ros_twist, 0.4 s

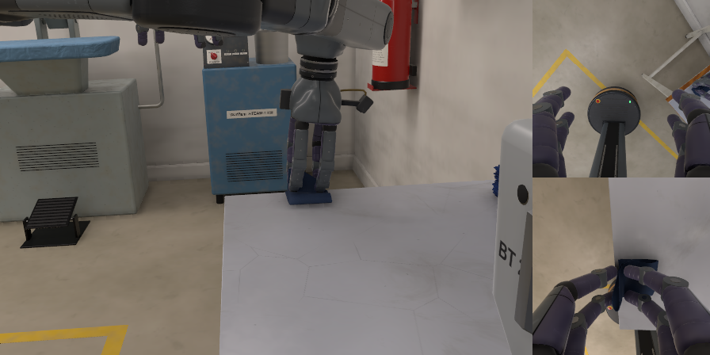R 516 -391 23, -4 12 -99, -72 -69 -5, 9, tips 22 -14 176, 22 14 175, -22 14 175, -22 -14 175. L 531 -67 253, 0 0 -100, 0 -100 0, 151, tips 22 88 176, 22 -88 176, -22 -88 176, -22 88 176. Camera -180 -934 330, 70 64 -32, 66 -75 -4

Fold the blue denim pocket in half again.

right_twist: {linear: {x: -0.002, y: 0.002, z: 0.009}, angular: {x: -0.26, y: -0.08, z: 0.00}}
right_gripper: {position: 0.023}
right_thumb: {thumb_x: 0.000, thumb_y: -0.017, thumb_z: 0.001}
right_index: {index_x: 0.000, index_y: 0.015, index_z: 0.002}
right_middle: {middle_x: 0.000, middle_y: 0.018, middle_z: 0.001}
right_ring: {ring_x: 0.000, ring_y: -0.018, ring_z: 0.001}
left_twist: {linear: {x: 0.000, y: 0.000, z: 0.000}, angular: {x: 0.00, y: 0.00, z: 0.00}}
left_gripper: {position: 0.151}
left_thumb: {thumb_x: 0.000, thumb_y: 0.000, thumb_z: 0.000}
left_index: {index_x: 0.000, index_y: 0.000, index_z: 0.000}
left_middle: {middle_x: 0.000, middle_y: 0.000, middle_z: 0.000}
left_ring: {ring_x: 0.000, ring_y: 0.000, ring_z: 0.000}
